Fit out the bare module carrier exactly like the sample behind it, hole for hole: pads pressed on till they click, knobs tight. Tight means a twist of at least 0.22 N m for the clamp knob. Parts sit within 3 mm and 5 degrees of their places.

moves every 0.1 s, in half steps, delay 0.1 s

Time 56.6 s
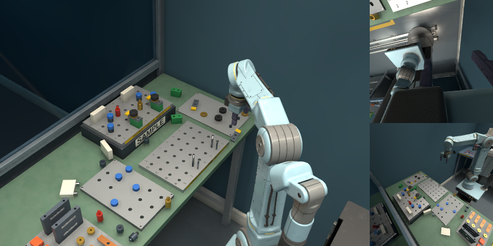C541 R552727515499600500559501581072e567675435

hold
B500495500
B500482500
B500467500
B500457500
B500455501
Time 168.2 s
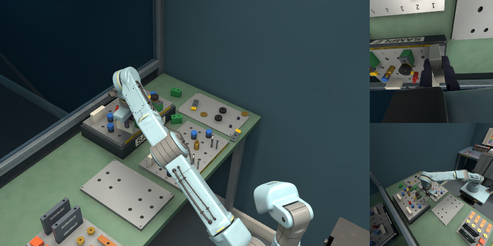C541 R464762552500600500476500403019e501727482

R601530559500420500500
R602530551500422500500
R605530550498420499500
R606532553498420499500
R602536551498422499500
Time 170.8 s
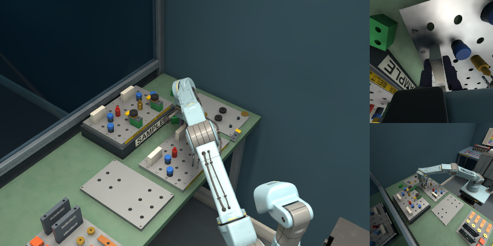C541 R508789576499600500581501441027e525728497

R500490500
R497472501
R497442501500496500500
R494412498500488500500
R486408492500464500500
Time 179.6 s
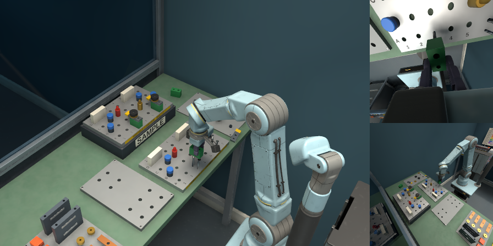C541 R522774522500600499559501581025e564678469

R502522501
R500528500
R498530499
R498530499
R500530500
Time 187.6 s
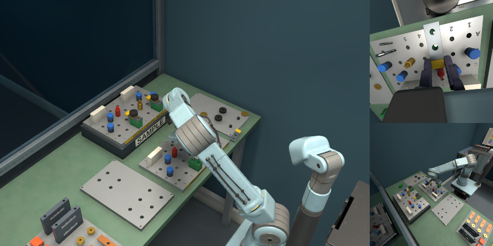C541 R516776533528594481442500419023e517701468

hold
R498504499497500501500
R498510499495500502500
R500514500
R500516500
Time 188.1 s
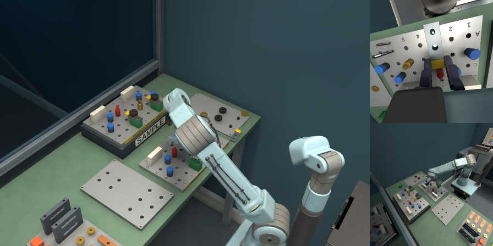C541 R516778533527594479442498419023e517702470

R500520500
R500522500
R501524498
R501526498
R500524500
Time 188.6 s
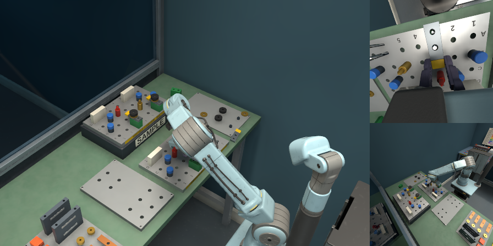C541 R516784533527594478442498419023e514704471

R499518502
R500508500
R500502500
hold
hold
R500502500500500500510
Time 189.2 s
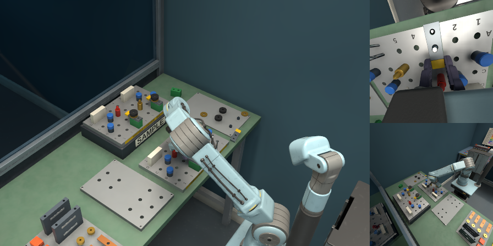C541 R516787533527594478442498419024e513705471

R500502500500500500507
hold
hold
R500488500
R501468503500498500500
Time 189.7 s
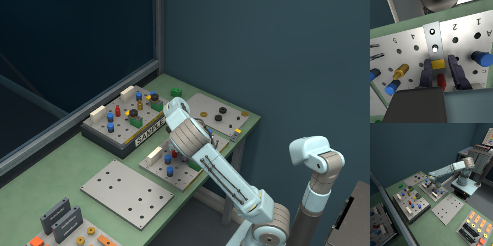C541 R515786533527594478442498419031e513705471

R504452521501482503500
R511442552504454506500
R517456579503428508503
R519492595502412512500
R516518602501404513505
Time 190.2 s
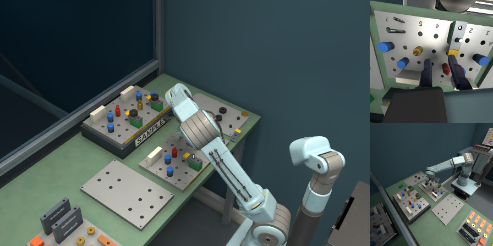C541 R519776549527596494488497401034e522700477

R518526603499402513500
R517526598497404512500
R515526598495404513500
R514526595493408512500
R514526591492410510500
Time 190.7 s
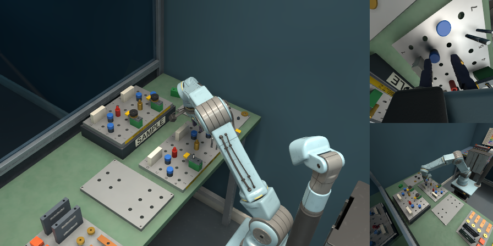C541 R523782576512599510572498430036e534703498

R515526589490412509504
R516524587489412506500
R516526585490414504503
R514524575490422502500
R515522573488426502500
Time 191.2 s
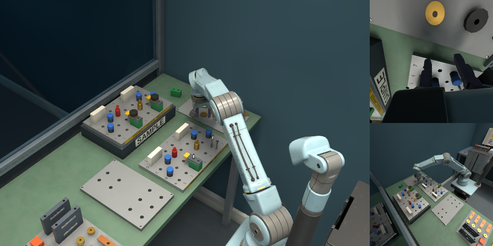C541 R527788600501600505600499505041e547717521

R511526561489438500500
R508534542494456500500
R505534524497474501500
R501518509
R501506503500498500500
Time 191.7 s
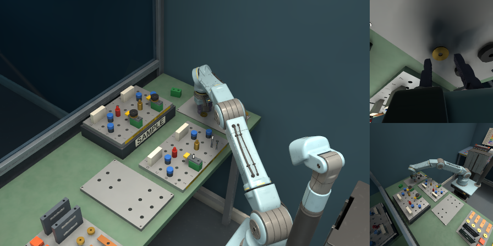C541 R529795610500600500591500541041e551732532

hold
hold
R500506500
R500512500
R500516500
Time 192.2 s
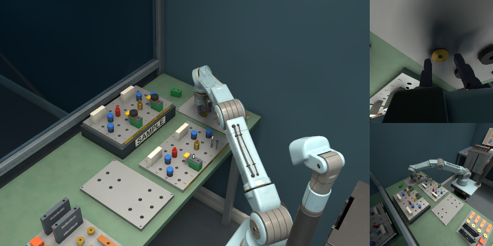C541 R529797610500600500591500541041e551732532

R500516500
R500510500
R500504500500500500485
hold
hold
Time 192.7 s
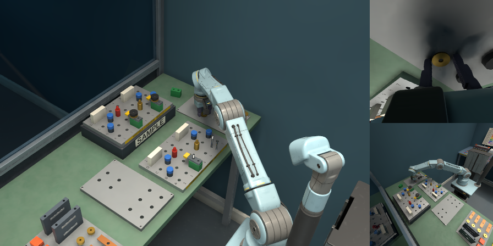C541 R529799610500600500591500541033e551733533

hold
hold
hold
R500498500500500500490
R499480493
R497462481500498500500
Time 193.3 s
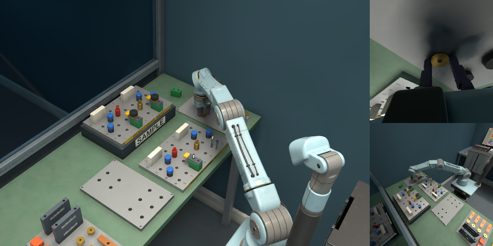C541 R529797609500600500591500541032e551732532

R494460452500492500500
R490470426500486500500
R484470409500484500500
R484466393498482499500
R481464379498478499500
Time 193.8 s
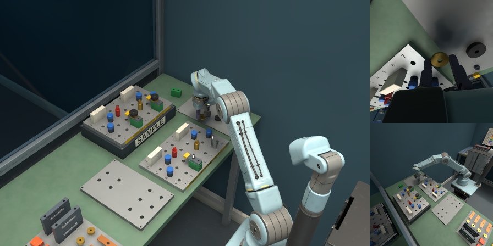C541 R526787585500600500584500554032e551709516

R481462375500476500500
R480464377498478499500
R481462375498478499500
R482464377500478500500
R480464377500478500500
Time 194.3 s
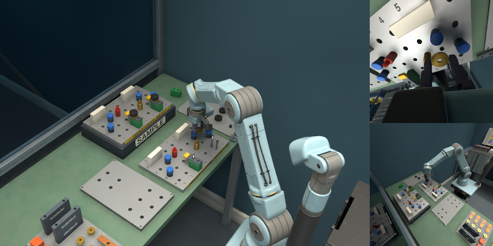C541 R521777550499600501571500570032e555688490

R479466379498478499500
R481472379498478499500
R482484388498480499500
R488512430500486500500
R494532474
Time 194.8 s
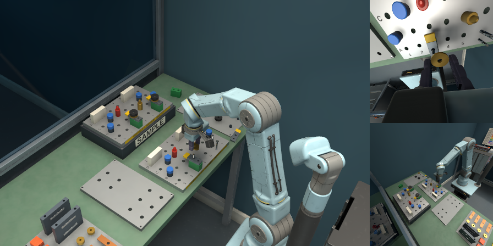C541 R517775524500600500559500581032e561680471

R499524493
hold
hold
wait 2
R502506501
R501510503501500498500
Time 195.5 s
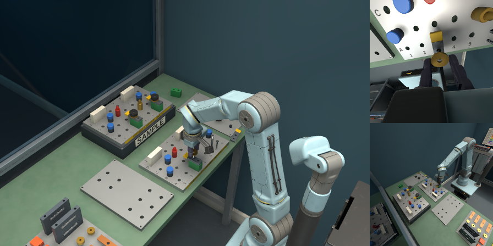C541 R517777524500600500559500581032e560680472

R501514503
R500516500
R501520498
R500524500
R500522500
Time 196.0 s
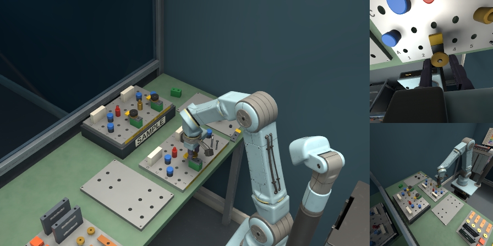C541 R517782524501600500559499581032e558681475

R500518500
R500510500
hold
hold
R500502500500500500510
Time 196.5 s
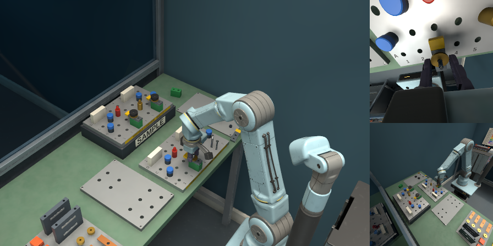C541 R517785524501600501559499581032e557682476

R500502500500500500509
hold
hold
R500486500
R498466499
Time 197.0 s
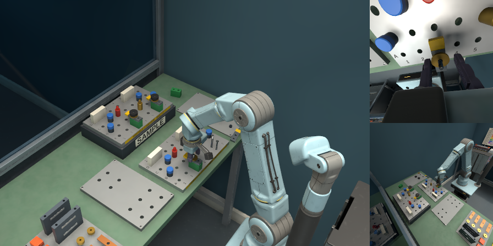C541 R517785524501600500559499581041e558682475

R506442516500494500500
R518424545500482500500
R534442575500472500500
R546486597498462499500
R552524613498456499500
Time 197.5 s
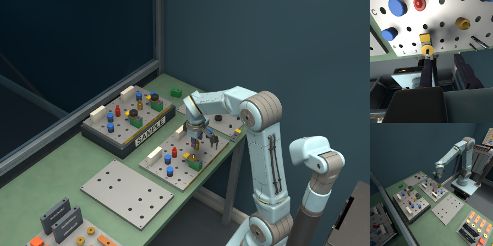C541 R522770536500600501545499589041e562681478

R553540616500456500500
R556542615500456500500
R552542613500456500500
R552542613500456500500
R552544613500456500500
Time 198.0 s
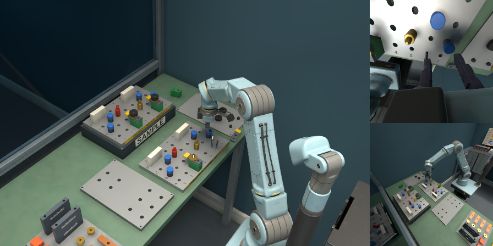C541 R536780567500600500504500600041e564694503

R551544610500458500500
R552544613500458500500
R544536597500462500500
R531526570500472500500
R518516540502484501500
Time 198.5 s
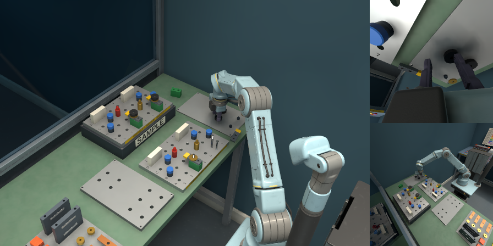C541 R550791596501600499467501594041e570712524

R507508518
hold
hold
hold
R498506499500506500500
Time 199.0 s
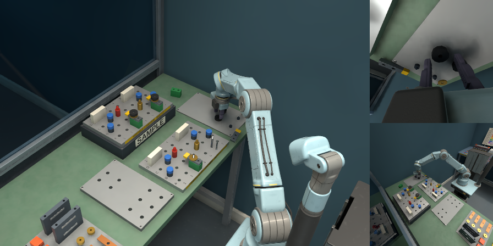C541 R551792600500600500463500593041e570713525

R498512499500512500500
R498522499500510500500
R500528500
R500520500
R500508500500500500486
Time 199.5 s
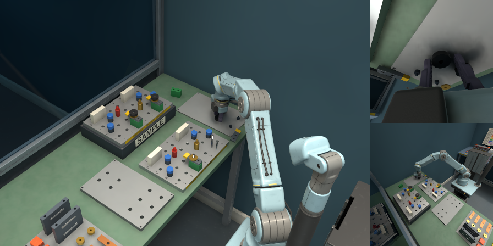C541 R551797599500600500468500595041e570715527

hold
hold
hold
hold
hold
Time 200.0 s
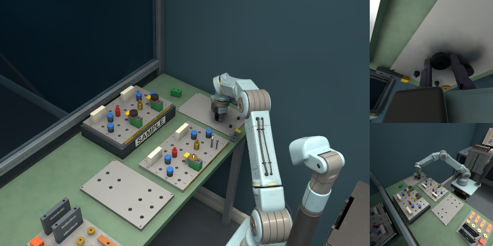C541 R551798599500600500468500595034e570715527

R500498500500500500490
R498480495500498500500
R492460484500496500500
R479452446500488500500
R466454410500478500500
R459452392500474500500
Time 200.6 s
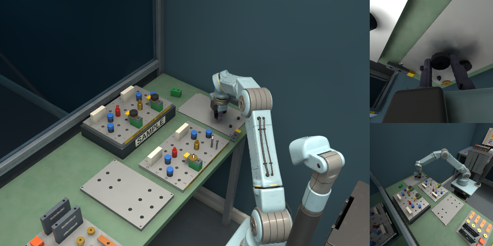C541 R548789591500600500461500592033e569704517

R457456391497474501500
R457456391497474501500
R457454386500472500500
R457454386500472500500
R457456391498474499500
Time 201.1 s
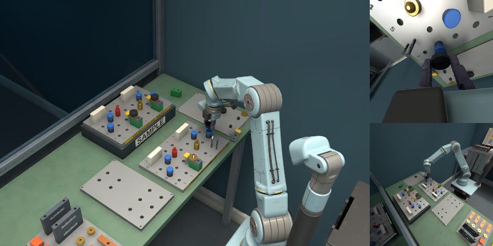C541 R536777560500600501439499579033e569687493

R456456388498474499500
R456460388498474499500
R459482392497474501500
R464508405497476501500
R476532438500486500500
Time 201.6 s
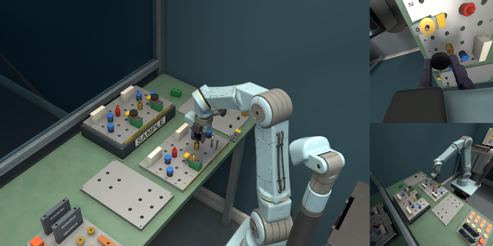C541 R525769530500600500421500562033e570679473

R489542476500494500500
R495528496
hold
hold
hold
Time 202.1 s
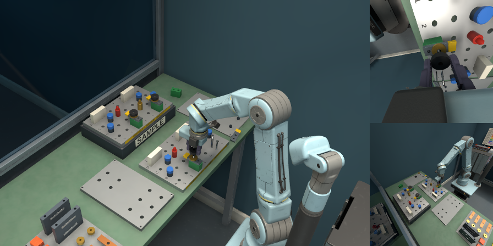C541 R523775524500600500419500558033e569679475

R500506500
R500512500503500499500
R499516502
R500518500500500500500
R500520500
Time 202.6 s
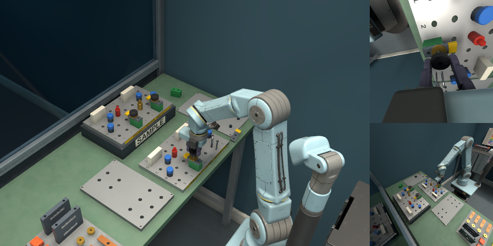C541 R523778525501600501419500558033e568680476

R500518500
R500510500
hold
hold
R495502496500542500500
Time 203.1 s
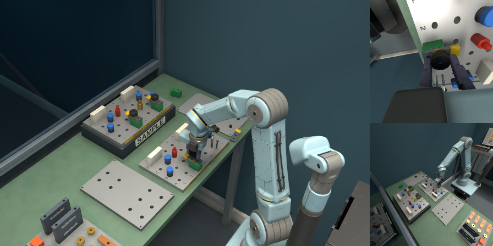C541 R523781525501600500419500558033e567680477

R490502494500586500500
R487502495500600500500
R484502496502600501500
R484502497502602501500
R484502502502604501500
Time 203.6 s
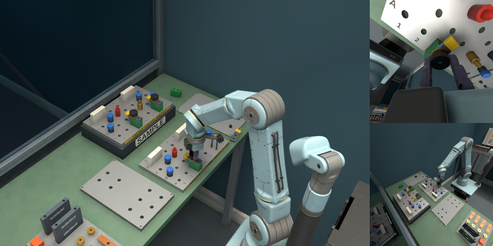C541 R520781523501600500495500600033e563680476

R485502505502604501500
R486502507502604501500
R487502510502604501500
R488502512502606501500
R491502516502606501500
